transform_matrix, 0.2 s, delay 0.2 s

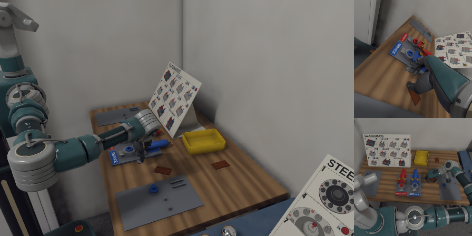R 368 -355 963, 3 2 -100, 25 97 2, 26, tips 15 26 124, 24 67 125, 6 67 125, -10 41 66, -22 39 59. Base. Camera 51 -1087 1530, 49 74 -46, 83 -56 -1
matrix: -0.968 0.250 0.026 0.368 0.250 0.968 0.017 -0.355 -0.021 0.022 -1.000 0.963; gripper: 0.026; thumb: 0.015 0.026 0.124; index: 0.024 0.067 0.125; middle: 0.006 0.067 0.125; ring: -0.010 0.041 0.066; little: -0.022 0.039 0.059
base: 0.000 0.000 0.000

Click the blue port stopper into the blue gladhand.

matrix: -0.968 0.249 0.008 0.356 0.249 0.968 0.000 -0.453 -0.008 0.002 -1.000 0.954; index: 0.024 0.068 0.125; middle: 0.006 0.068 0.125; ring: -0.010 0.041 0.067; little: -0.021 0.039 0.059
